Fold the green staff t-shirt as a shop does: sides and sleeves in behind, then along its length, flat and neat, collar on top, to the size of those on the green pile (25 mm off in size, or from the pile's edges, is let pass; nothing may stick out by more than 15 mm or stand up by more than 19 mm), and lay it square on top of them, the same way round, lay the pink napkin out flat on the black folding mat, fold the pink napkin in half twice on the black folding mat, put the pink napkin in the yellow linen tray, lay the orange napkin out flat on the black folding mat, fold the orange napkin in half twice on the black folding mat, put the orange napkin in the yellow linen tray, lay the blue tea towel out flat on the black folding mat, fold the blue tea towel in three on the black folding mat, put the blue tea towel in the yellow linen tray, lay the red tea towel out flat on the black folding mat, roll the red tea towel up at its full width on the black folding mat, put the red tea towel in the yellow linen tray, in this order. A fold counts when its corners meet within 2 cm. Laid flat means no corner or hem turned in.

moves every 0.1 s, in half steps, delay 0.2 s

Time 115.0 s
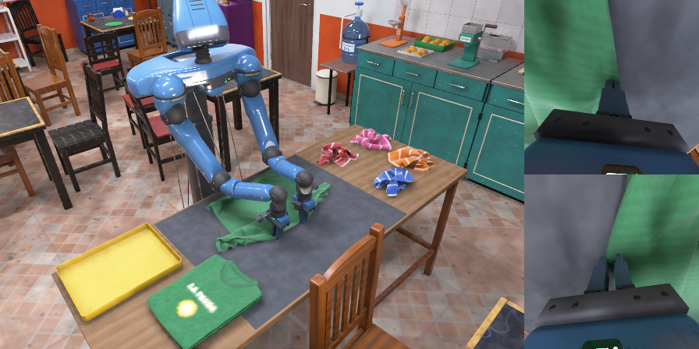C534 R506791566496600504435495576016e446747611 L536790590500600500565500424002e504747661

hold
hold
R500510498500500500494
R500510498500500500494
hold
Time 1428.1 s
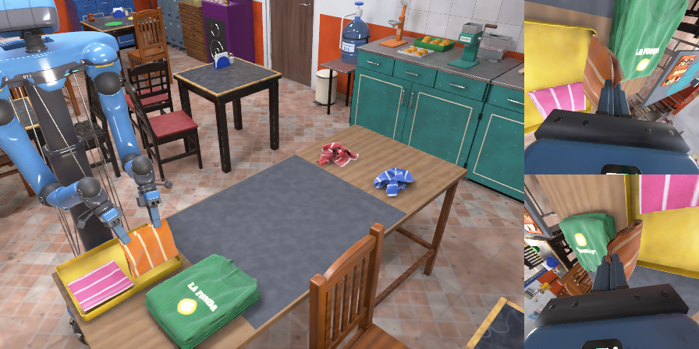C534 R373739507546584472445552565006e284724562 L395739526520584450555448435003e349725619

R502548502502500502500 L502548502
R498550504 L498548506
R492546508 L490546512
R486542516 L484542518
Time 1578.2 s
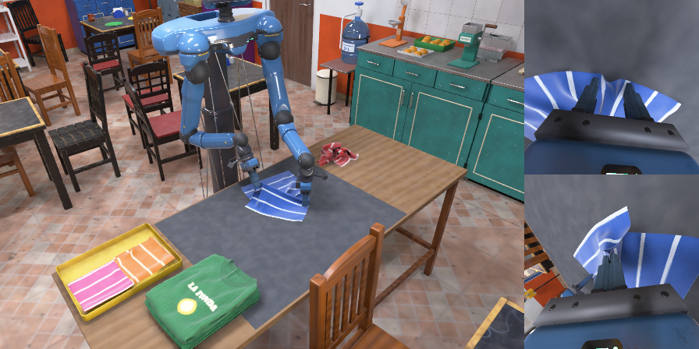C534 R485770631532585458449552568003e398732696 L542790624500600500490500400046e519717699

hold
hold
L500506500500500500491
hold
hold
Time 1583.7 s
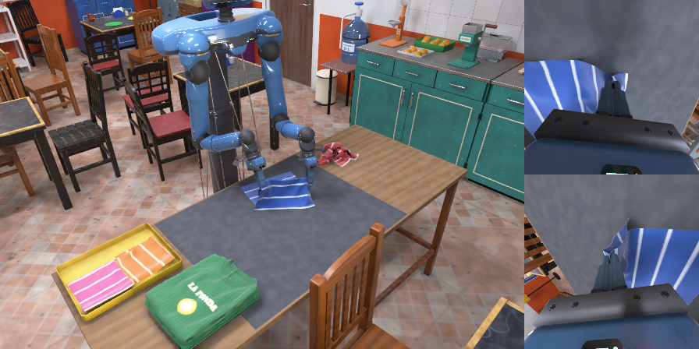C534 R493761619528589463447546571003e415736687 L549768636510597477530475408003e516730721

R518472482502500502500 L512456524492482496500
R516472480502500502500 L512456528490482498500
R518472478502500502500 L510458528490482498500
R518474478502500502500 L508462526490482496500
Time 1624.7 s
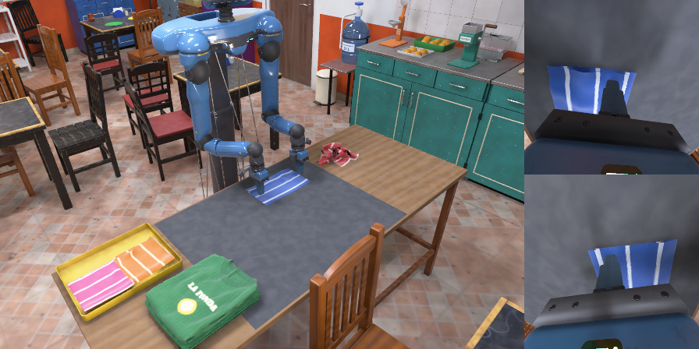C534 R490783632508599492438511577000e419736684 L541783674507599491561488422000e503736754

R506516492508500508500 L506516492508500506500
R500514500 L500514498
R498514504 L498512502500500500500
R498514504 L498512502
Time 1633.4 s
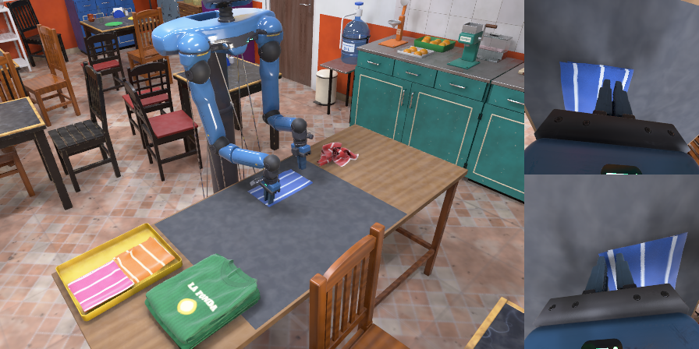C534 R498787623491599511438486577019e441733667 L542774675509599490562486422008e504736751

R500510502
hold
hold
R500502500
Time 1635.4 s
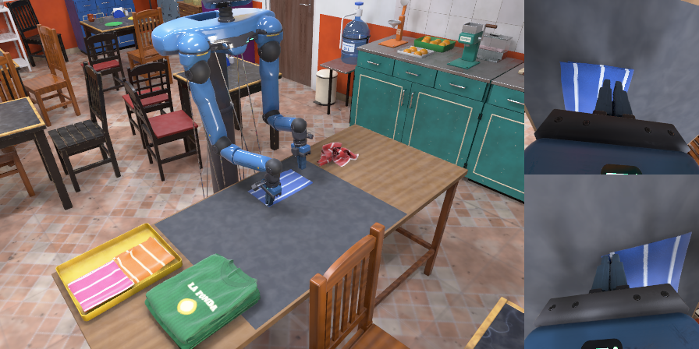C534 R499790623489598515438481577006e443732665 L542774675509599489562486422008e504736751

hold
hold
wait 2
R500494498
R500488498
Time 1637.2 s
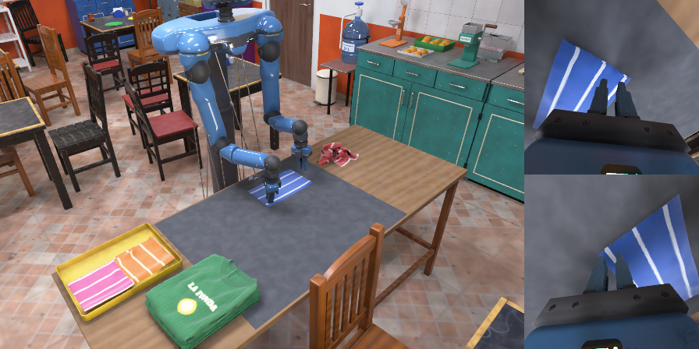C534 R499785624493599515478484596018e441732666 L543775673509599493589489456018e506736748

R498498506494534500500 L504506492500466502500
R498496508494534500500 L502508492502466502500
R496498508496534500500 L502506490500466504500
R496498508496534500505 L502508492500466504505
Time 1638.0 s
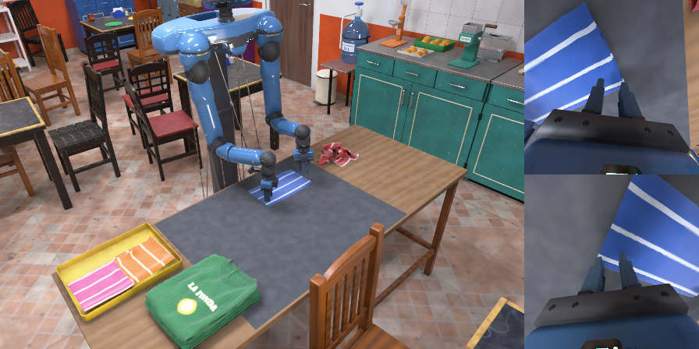C534 R498784627498600509529492595028e436734671 L544779669505600498600495507028e508735742

R498498504494534500500 L502510492500466504500
R498498504494534500505 L502510492500466504505
R498500502496532500500 L500510492500466504500
R498500502496532502500 L500510496500468504500
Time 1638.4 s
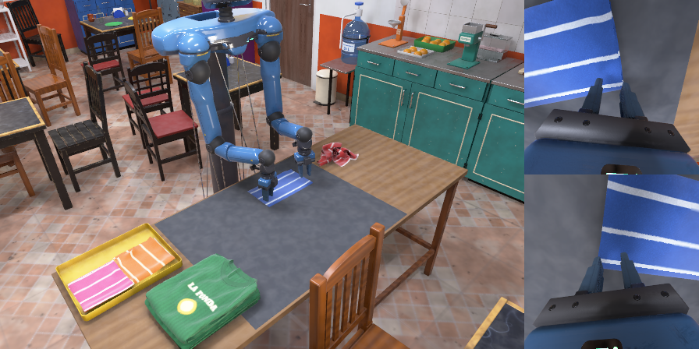C534 R497784627500600505553495585033e434735673 L545781668503600499595497532033e510735740

R498500502494534502500 L500510498500468502500
R500500502494532500500 L500512498500468502500
R500504500498518500500 L500514500500480502500
R500510500 L500516502
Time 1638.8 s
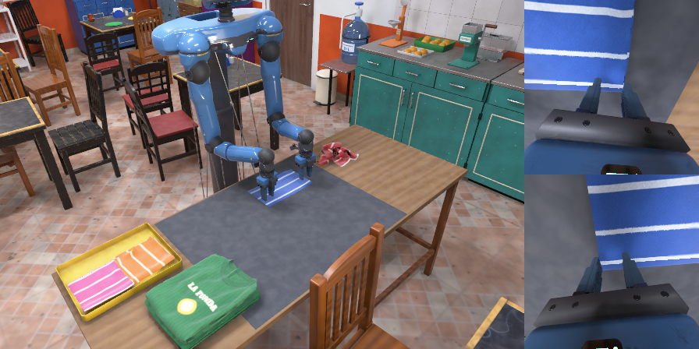C534 R497784628500600501573499569038e433735674 L545783666501600500583499555038e511735738

R500518500500500500500 L500520502
R500522500 L498520500
R500518500 L498516500
R502512500 L500512500
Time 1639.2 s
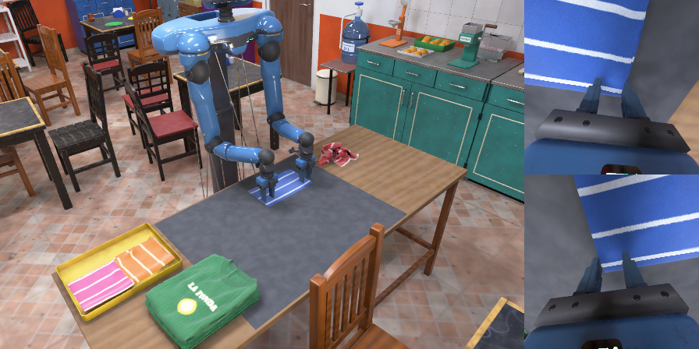C534 R497787628500600500578500563038e432735675 L545787667500600500578500562038e511735738

R500506500 L500506500
R500502500
hold
hold
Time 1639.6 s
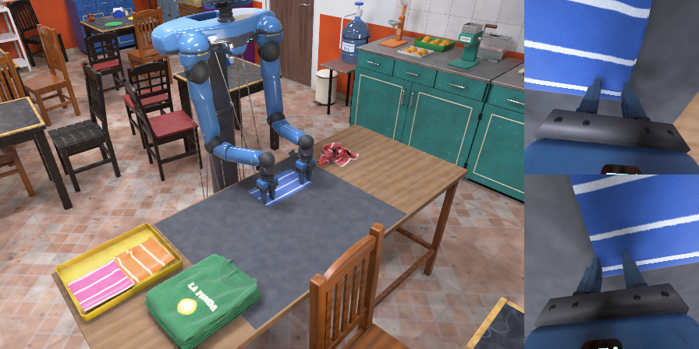C534 R497790628500600500578500563038e432735675 L545790666500600500578500562038e510735738

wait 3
L500500498
R502500500
L500500500
hold
hold
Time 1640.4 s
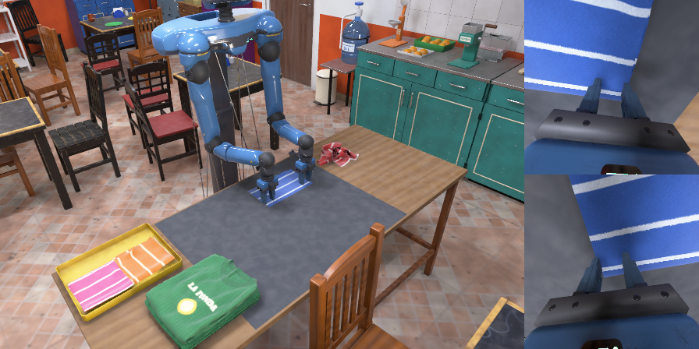C534 R497790628500600500578500563038e432735675 L545790666500600500578500562038e511735738

R500500500500500500493 L500500500500500500493
hold
R500498500500500500493
L500500500500500500504
R500500500
hold
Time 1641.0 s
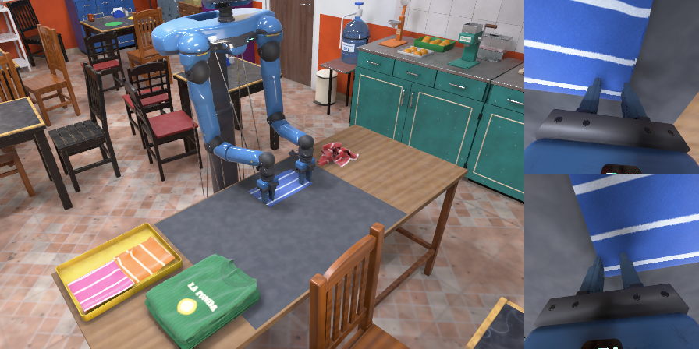C534 R497790628500600500578500563031e433735674 L545790666500600500578500562038e511735738

R500500500500500500495 L500500500500500500496
R502500502 L498500498
R504500502500500500490 L496500496500500500490
R504500502 L496500496
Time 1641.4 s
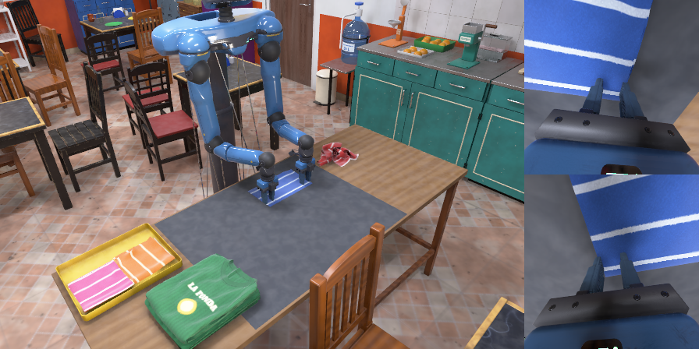C534 R497790628500600500578500563031e433735674 L545790666500600500578500562032e511735738

R504500504 L496500496
R504500504 L496500496
R502500504 L496500498
R502500502
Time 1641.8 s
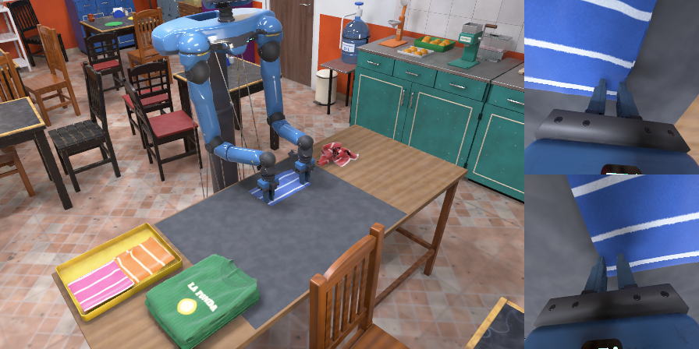C534 R498790629500600500578500563021e433735674 L544790665500600500578500562022e511735738

R500500500500500500505
R500500500 L500500500500500500504
hold
hold
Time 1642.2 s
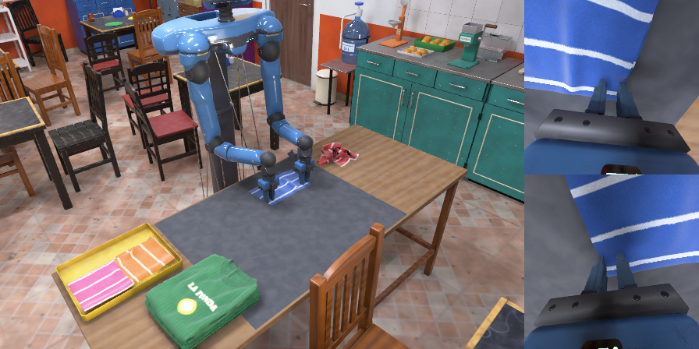C534 R499790629500600500578500563021e433735674 L544790665500600500578500562022e510735738

R500500500500500500495
L500500500500500500496
hold
hold
R498500498 L502500502
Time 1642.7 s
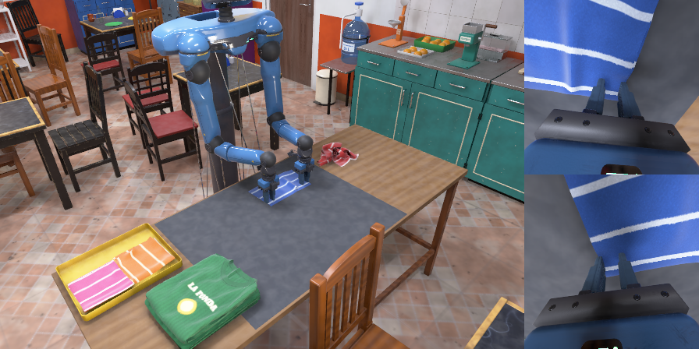C534 R499790629500600500578500563026e433735674 L544790665500600500578500562026e510735738

R496500496
R494500496 L504500504
R494500496 L508500506
R494500494 L508500508
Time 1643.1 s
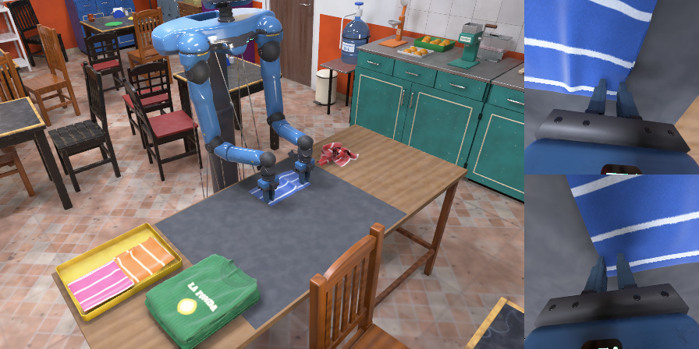C534 R498790628500600500578500563021e433735674 L544790665500600500578500562022e510735738

R492500494500500500505 L508500506500500500504
R494500496 L506500504
R496500496 L504500502
L502500502
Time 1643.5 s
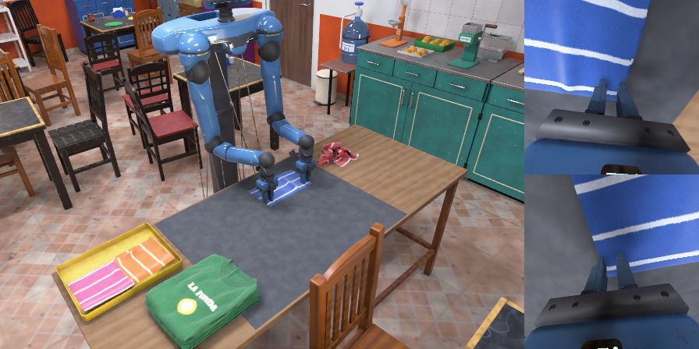C534 R497790627500600500578500563021e432735674 L546790667500600500578500562022e511735738

R498500500500500500496
R500500500 L500500500500500500496
R500500500500500500496
hold
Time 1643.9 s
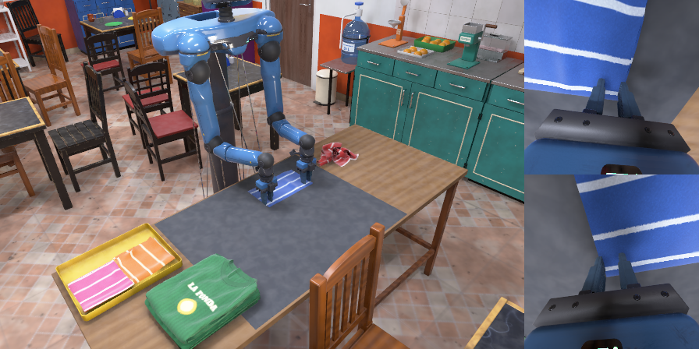C534 R496790627500600500578500563026e432735674 L546790667500600500578500562026e511735738

hold
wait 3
R500496500
R500490502 L500500500500500500504
R500488502
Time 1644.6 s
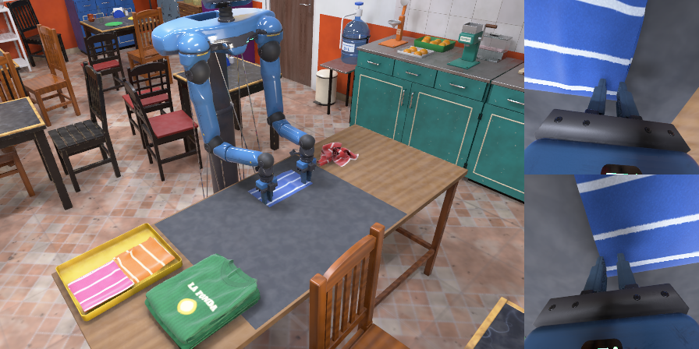C534 R496790627500600500578500563022e432735674 L546790667500600500578500562022e511735738

R500488502500500500514
R504492502 L500500500500500500496
R508498504500500500527
R512500508
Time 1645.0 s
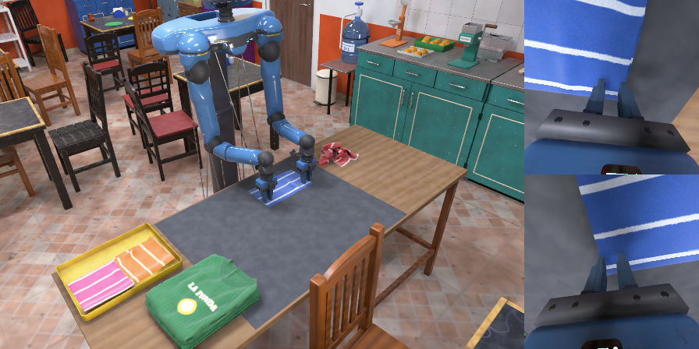C534 R496788627500600500578500563022e432735675 L546790667500600500578500562026e511735738

R514500510498500500530
R514498510
R510500508
R504502504
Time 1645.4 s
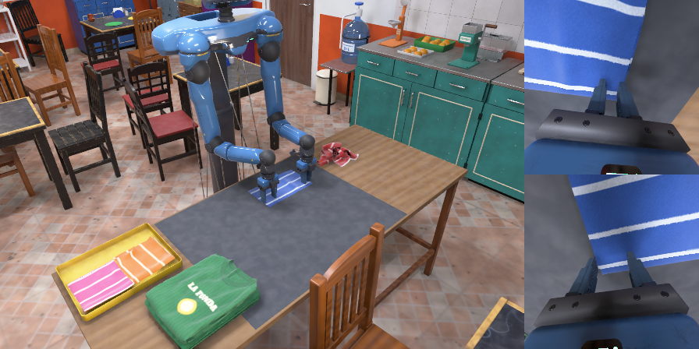C534 R498787629500600500578500563061e433735674 L546790667500600500578500562022e511735738

R502506500
R500508498 L500500500500500500504
R500508500
R500508500500500502500
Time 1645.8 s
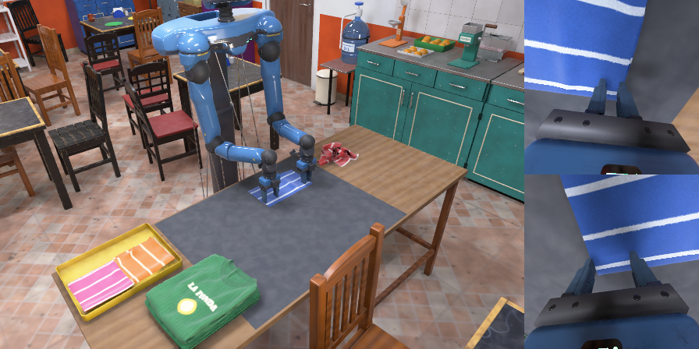C534 R500788630500600499578500563062e434735674 L546790667500600500578500562022e511735738

R500506500
L500500500500500500496
hold
R500500500500500500493
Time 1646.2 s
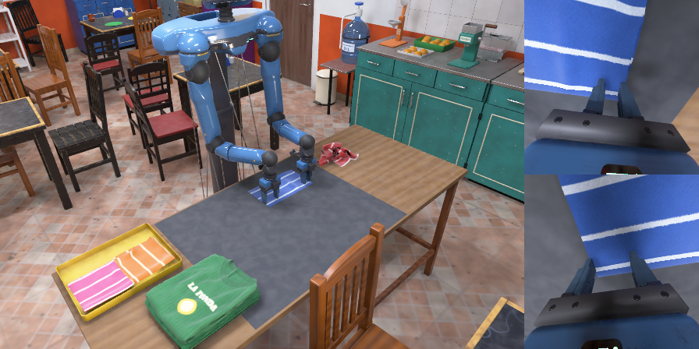C534 R500790629499600499578501563062e434735674 L546790667500600500578500562026e511735738

hold
hold
hold
R500500500500500500496
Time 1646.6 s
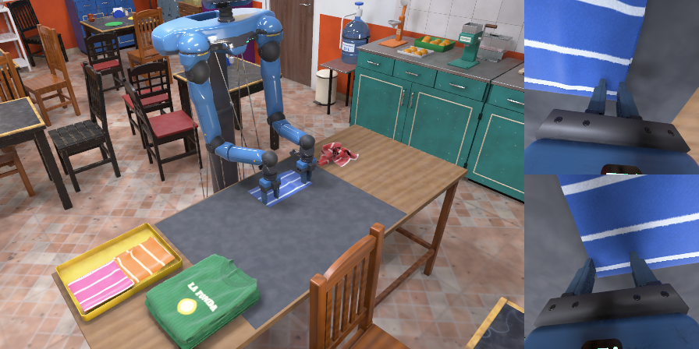C534 R500790629499600499578501563057e434735674 L546790667500600500578499562022e511735738

hold
R504500502500500500494 L498500502500500500504
R506500504
R506500504500500500496 L500500500
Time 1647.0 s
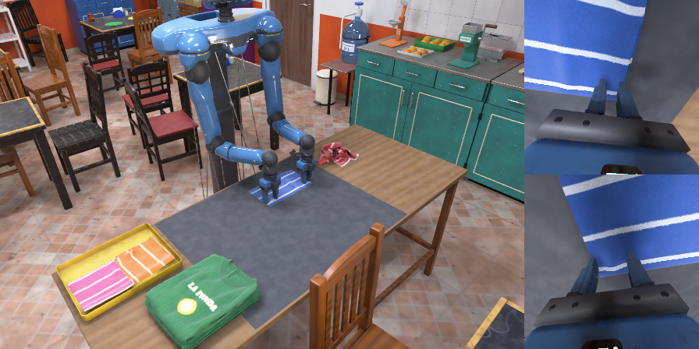C534 R500790629499600499578501563051e434735674 L546790667500600500578499562022e511735738

R504500504
R504500504500500500494 L500500500500500500497
R504500502
R504500502 L500500500500500500496
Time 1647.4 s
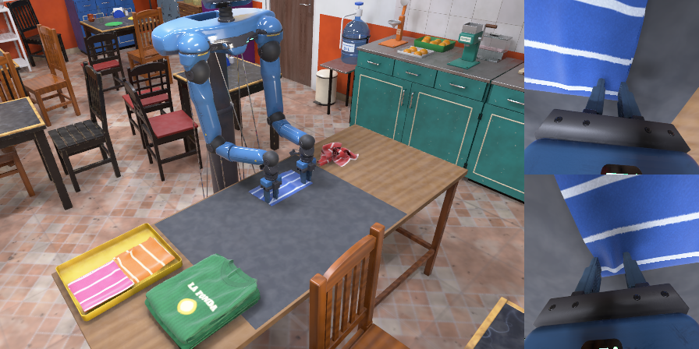C534 R501790630499600499578501563041e435735674 L546790667500600500578499562026e511735738

R504502504
hold
R502500502
R502500502500500500505
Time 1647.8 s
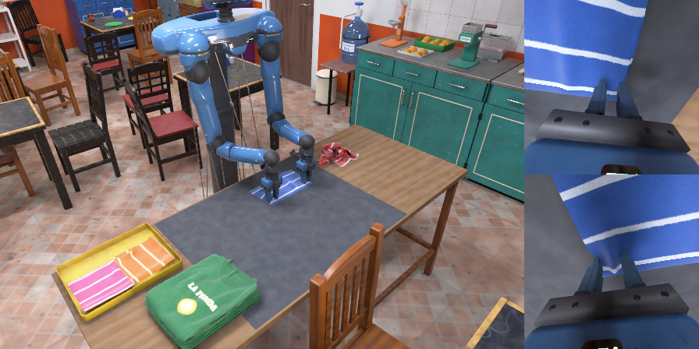C534 R502790631499600499578501563036e435735674 L546790667500600501578499562022e511735738

hold
hold
L500500500500500500504
hold
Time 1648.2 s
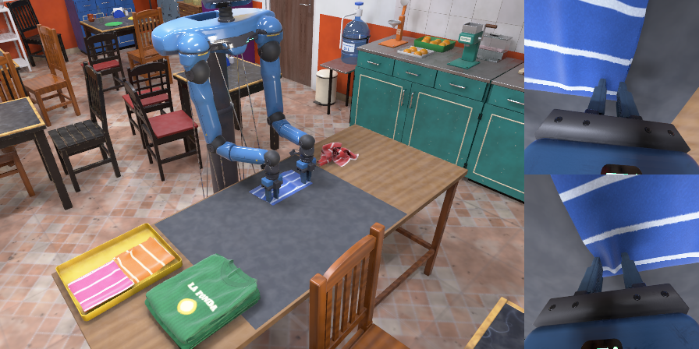C534 R502790631499600499578501563035e435735674 L546790667500600501578499562022e511735738

R500500500500500500495
hold
L500500500498500500504
L500500500498500500496
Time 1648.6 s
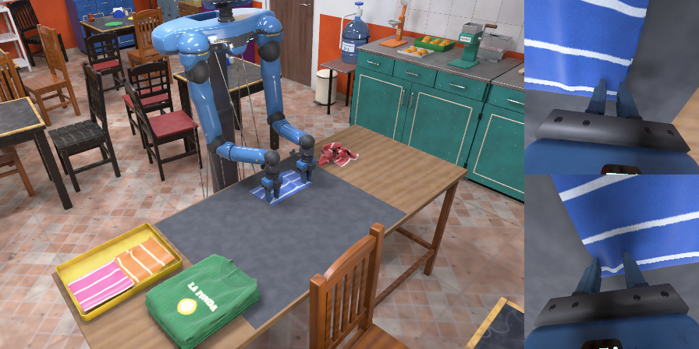C534 R502790631499600499578501563040e435735674 L546790667500600501578499562022e511735738

hold
hold
hold
hold
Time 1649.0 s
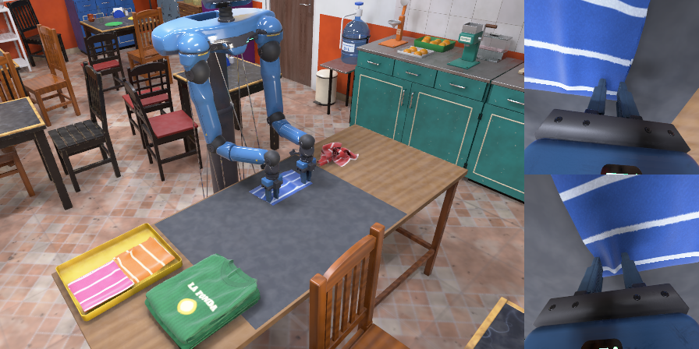C534 R502790631499600499578501563036e435735674 L546790667500600500578500562022e511735739

R500500500500500500492
R500498502500500498490
R502498504500500498494 L500500500500500500504
R506500504500500500490
R508500504
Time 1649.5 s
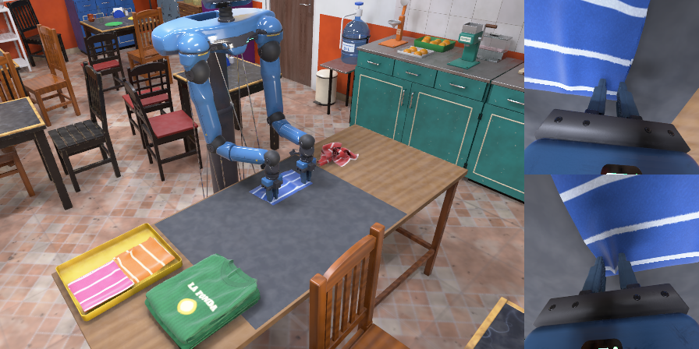C534 R502790631499600499578501563026e435735674 L546790667500600500578500562022e511735739

R506500504502500500492 L500500500500500500496
R506498506502500498492
R506498506500500498495
R506498504
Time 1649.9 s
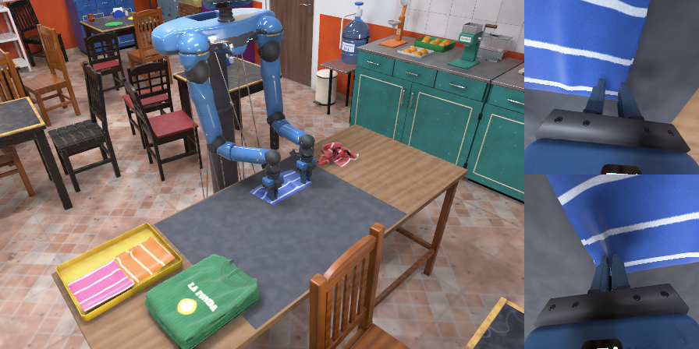C534 R504790632499600500578501563005e436735674 L546790667500600500578500562026e511735739

R506498504
R506498504
R504500504
hold
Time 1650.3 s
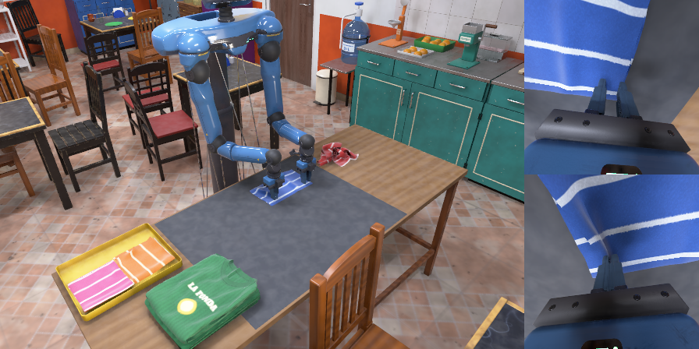C534 R505790633500600500578500563003e436735674 L546790667500600500578500562022e511735739

R500498502
R500494502
R500490502
R500486502
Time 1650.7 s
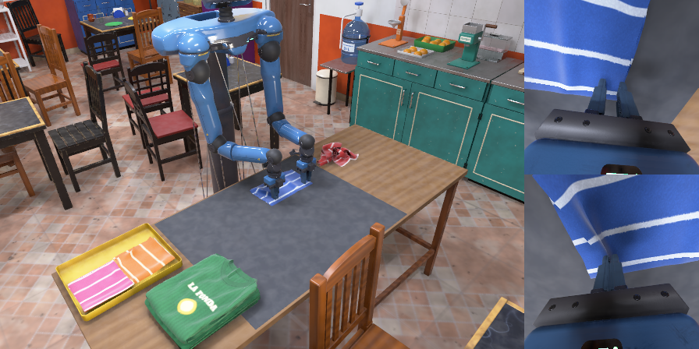C534 R506789634500600500578500563003e436734674 L546790667500600500578500562022e511735739

R498484502
R498484500
R498488500
hold
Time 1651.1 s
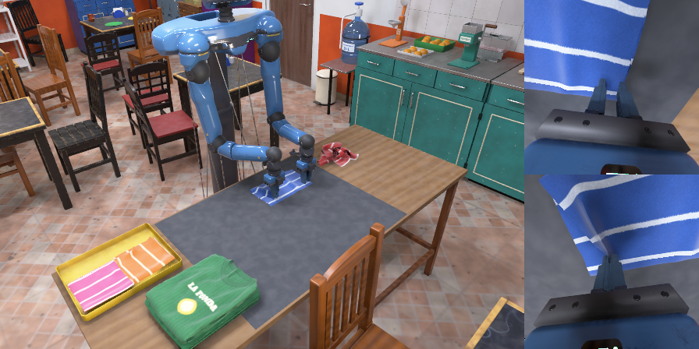C534 R505787634500600500578500563003e436735674 L546790667500600500578500562022e511735739

hold
hold
R500498500
L500498500
L500492500
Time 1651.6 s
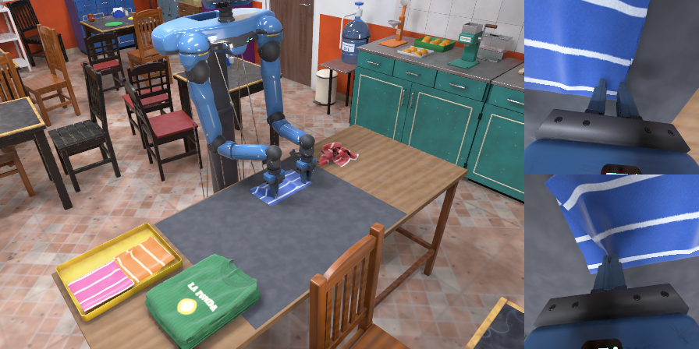C534 R505785634500600500578500563003e436735674 L546790667500600500578500562022e511735739

R500500500 L500488500
L500488500
L500490498502500500514
L496494494
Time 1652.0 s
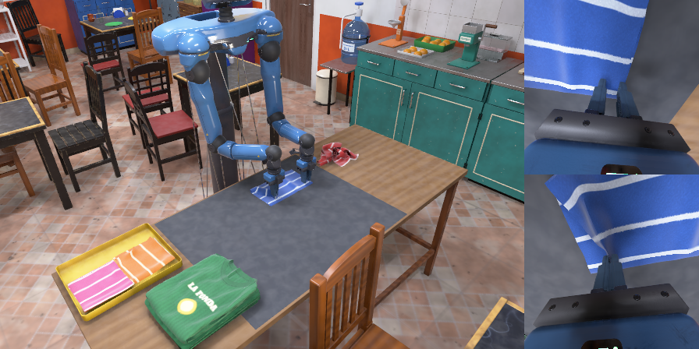C534 R505785634500600500578500563003e436735674 L546788667501600500578500562022e511735739

L492498492500500500527
L488500490
L488500488500500500524
L490500488
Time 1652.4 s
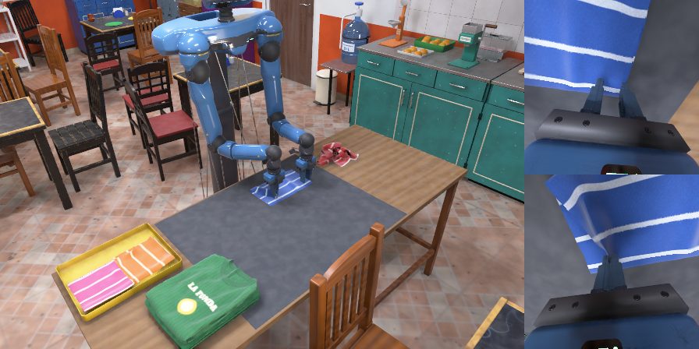C534 R505785634500600500578500563003e436735674 L545787666500600500578499562038e511735738

L494502492
L498504496
L498508500
L500510502
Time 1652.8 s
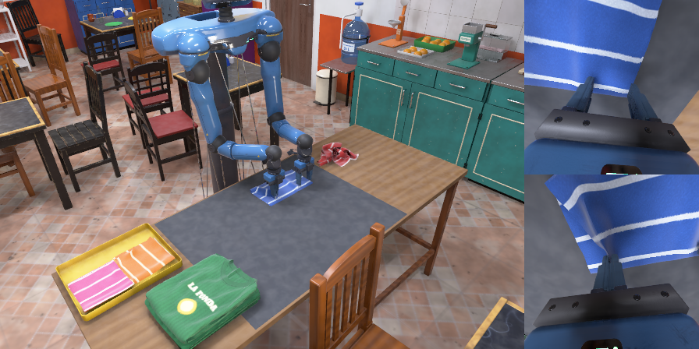C534 R505785634500600500578500563003e436734674 L543788664501600501578499562062e511734736

L500508502
L500506502
hold
hold
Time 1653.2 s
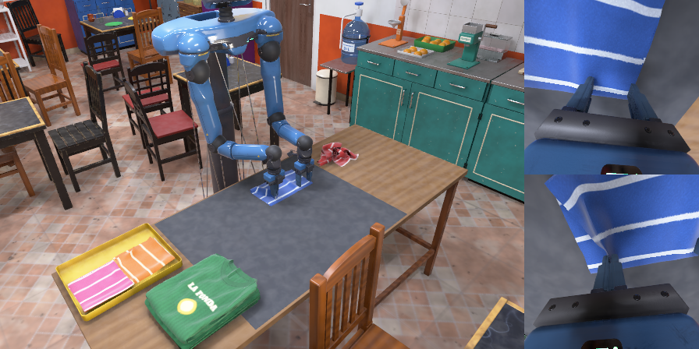C534 R505785634500600500578500563003e436735674 L543789664500600501578499562062e511734736

L500500500500500498494
hold
hold
hold
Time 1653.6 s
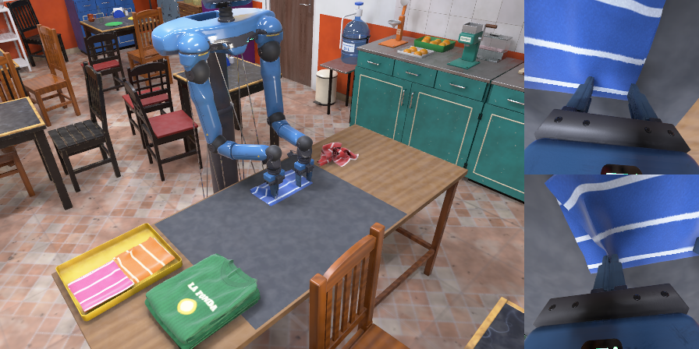C534 R505785634500600500578500563003e436734674 L543790664501600501578499562062e511734737

L498500500500500500495
L498500498
L496500496500500500495
L494500496
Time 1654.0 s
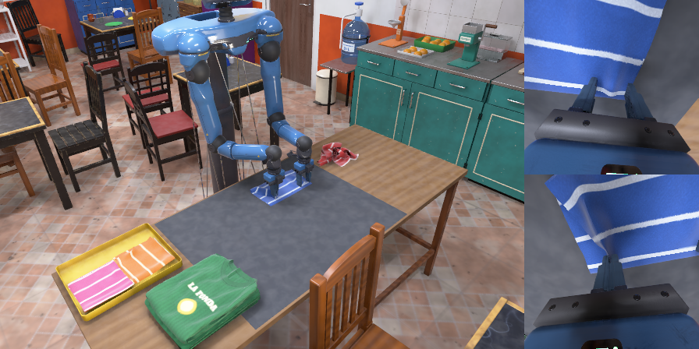C534 R505785634500600500578500563003e436735674 L543790664501600501578499562051e511734737

L496502496500500500495
L496502496
L494500496500500500495
hold
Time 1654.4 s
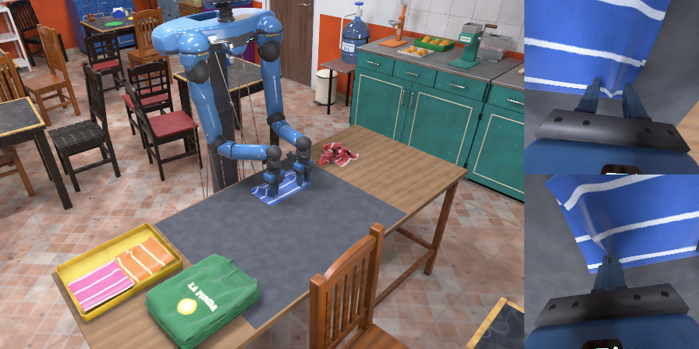C534 R505785634500600500578500563003e436734674 L542790663501600501578499562041e511734736

L496500498
L496500498
L496500496
L496500498
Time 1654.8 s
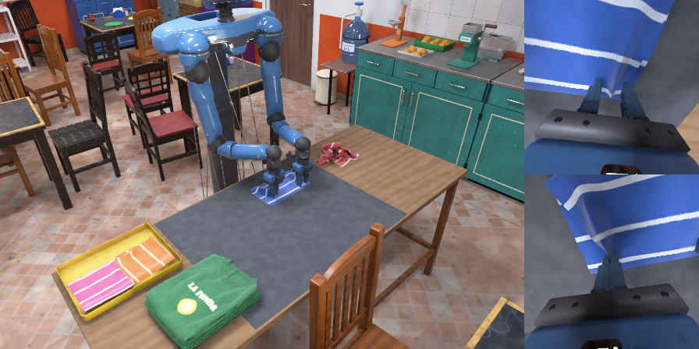C534 R505785634500600500578500563003e436735674 L541790662501600501578498562036e510734736

L498500500500500500504
hold
hold
hold
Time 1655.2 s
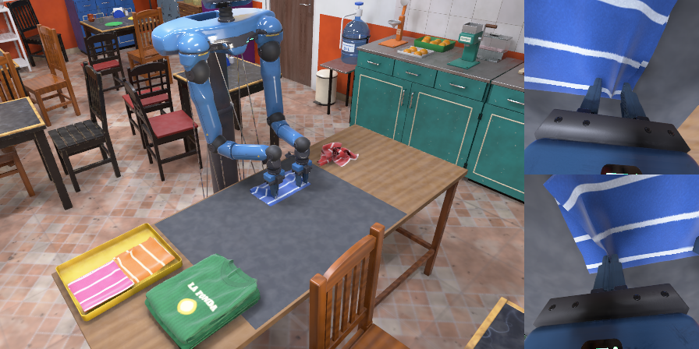C534 R505785634500600500578500563003e436735674 L541790662502600501578498562036e510734736

L500500500500500500496
hold
hold
L500500500500500500490
L498500500500500500490
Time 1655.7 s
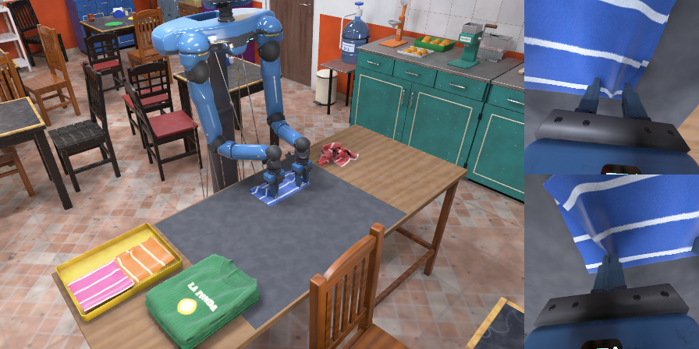C534 R505785634500600500578500563003e436735674 L541790662502600501578498562040e510734736

L496500498500500502490
L496500496500500502490
L494498494
L492498494500500500492
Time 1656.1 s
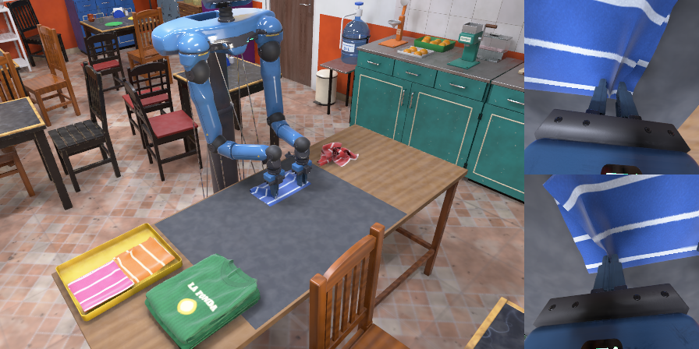C534 R505785634500600500578500563003e436735674 L540790662501600501578499562020e510734736

L492498496
L494498496498500500495
L494498496
L494500496
